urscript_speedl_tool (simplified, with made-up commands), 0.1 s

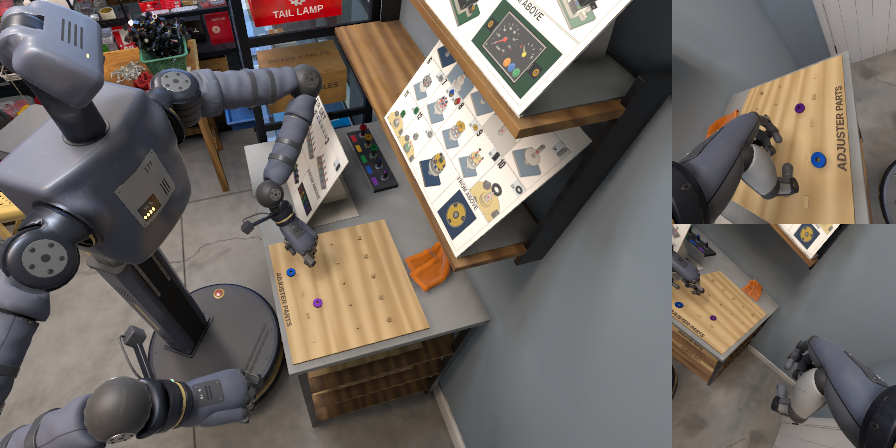R -177 730 164, 0 100 1, 93 0 38, 11, tips 17 28 107, 17 66 108, 6 43 74, -10 40 66, -21 39 60. L -108 1014 607, 0 100 0, -75 0 66, 21, tips 17 -22 107, 17 -72 108, 6 -43 74, -10 -40 66, -22 -39 60. Base. Camera 1082, -1 81 58, 100 1 0

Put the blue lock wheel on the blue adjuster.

right: speedl(in_tool([0.000, 0.000, 0.000, 0.00, 0.00, 0.00]), a=5)
right: rq_move(224)
right: set_thumb([0.000, 0.000, 0.000])
right: set_index([0.000, 0.000, 0.000])
right: set_middle([0.000, 0.000, 0.000])
right: set_ring([0.000, 0.000, 0.000])
right: set_little([0.000, 0.000, 0.000])
left: speedl(in_tool([0.069, 0.035, 0.079, -0.01, 0.02, 0.23]), a=5)
left: rq_move(200)
left: set_thumb([0.000, 0.000, 0.000])
left: set_index([0.000, 0.000, 0.000])
left: set_middle([0.000, 0.000, 0.000])
left: set_ring([0.000, 0.000, 0.000])
left: set_little([0.000, 0.000, 0.000])
set_base([0.000, 0.000, 0.00])
